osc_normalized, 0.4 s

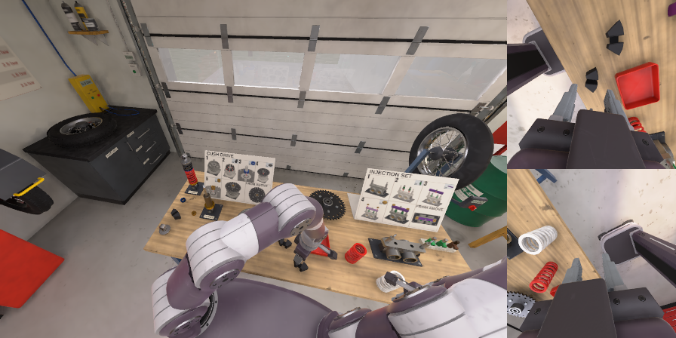R 197 -421 180, 0 1 -100, -96 29 0, 40. L 325 -126 125, 0 1 -100, 86 -52 -1, 52. Base. Camera 22 14 880, 71 15 -69, 21 -98 0

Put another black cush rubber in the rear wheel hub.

[0.000, 0.000, 0.000, 0.000, 0.000, 0.000, 0.14, -0.057, -0.076, -0.253, -0.005, -0.003, 0.117, -0.11, 0.000, 0.000, 0.000]
